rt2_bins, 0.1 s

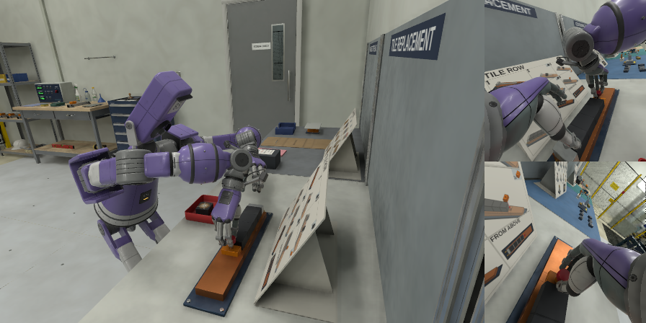R 598 -56 79, 0 0 -100, 27 -96 0, 23, tips 16 28 124, 24 66 126, 6 66 125, -11 43 56. L 514 137 137, 20 -50 -85, -88 29 -38, 86, tips 15 4 124, 24 -97 126, 7 -97 125, -10 -40 66. Base. Camera 1081 -535 561, -62 70 -35, 76 65 -5

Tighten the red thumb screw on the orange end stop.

0 128 128 128 127 128 139 193 128 128 128 127 129 128 128 128 128 128 128 128 128 128 128 128 128 128 26 128 128 128 128 128 128 128 128 128 128 128 128 128 128 128
